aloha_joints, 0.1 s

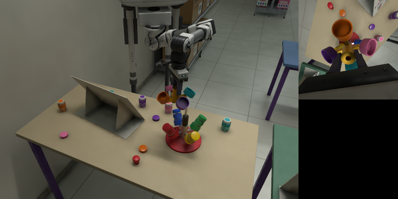R joints -54 113 84 91 67 95 -142, 759 45 345, 1 0 -100, -98 -22 0, 39. Torso joints 680. Base. Camera 1608 -149 926, -80 6 -59, 9 100 -2
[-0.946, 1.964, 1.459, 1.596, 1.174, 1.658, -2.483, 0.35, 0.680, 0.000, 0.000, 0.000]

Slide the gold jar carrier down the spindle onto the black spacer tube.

[-1.033, 1.961, 1.455, 1.600, 1.178, 1.661, -2.446, 0.00, 0.680, 0.000, 0.000, 0.000]
